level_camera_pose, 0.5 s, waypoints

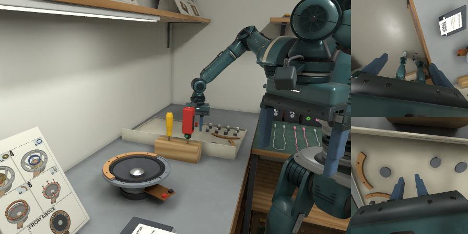R 108 442 1222, 0 100 1, -100 0 6, 28. L 201 189 412, 0 100 0, -55 0 83, 110. Base. Camera 524, 1 30 95, 100 -2 0
R527611555500600501400500506028 L550547353500600500445500583110 B500500500

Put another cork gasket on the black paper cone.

R568615545500600500406500535028
